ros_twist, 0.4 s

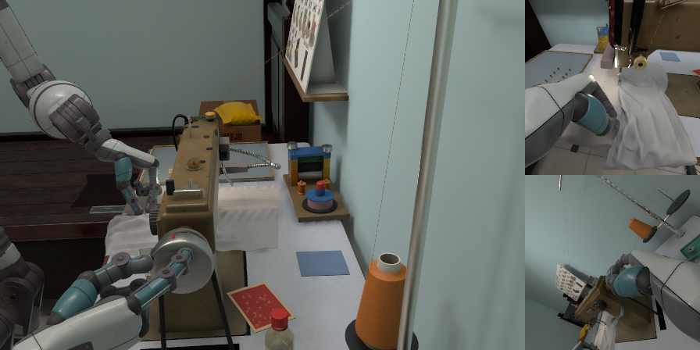R 553 -464 187, -2 100 6, 100 2 -1, 0, tips 44 96 117, 33 138 149, 7 50 81. L 445 9 18, 17 -47 -87, -87 -49 9, 0, tips 23 -46 153, 25 -67 154, 9 -54 91. Base. Camera 750 -984 547, -3 91 -41, 100 2 -2

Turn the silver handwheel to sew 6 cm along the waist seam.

right_twist: {linear: {x: -0.070, y: -0.008, z: -0.135}, angular: {x: 0.00, y: 0.00, z: 0.00}}
right_gripper: {position: 0.001}
right_thumb: {thumb_x: 0.000, thumb_y: 0.000, thumb_z: 0.000}
right_index: {index_x: 0.009, index_y: 0.007, index_z: 0.000}
right_middle: {middle_x: 0.000, middle_y: 0.000, middle_z: 0.000}
left_twist: {linear: {x: 0.001, y: -0.001, z: 0.001}, angular: {x: 0.00, y: 0.00, z: 0.00}}
left_gripper: {position: 0.000}
left_thumb: {thumb_x: 0.000, thumb_y: 0.000, thumb_z: 0.000}
left_index: {index_x: 0.000, index_y: 0.000, index_z: 0.000}
left_middle: {middle_x: 0.000, middle_y: 0.000, middle_z: 0.000}
cmd_vel: {linear: {x: 0.000, y: 0.000}, angular: {z: 0.000}}
